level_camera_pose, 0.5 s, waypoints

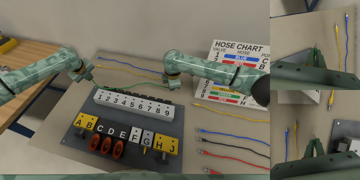R 191 518 405, 21 97 14, 9 12 -99, 11. L -245 503 460, 5 93 37, 67 -31 67, 11. Base. Head 0 53. Camera 584, 0 80 60, 100 0 0
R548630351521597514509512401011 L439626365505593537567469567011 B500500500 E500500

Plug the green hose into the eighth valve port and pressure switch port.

R541620338470595502526510404000 L465617326544589506543473586000
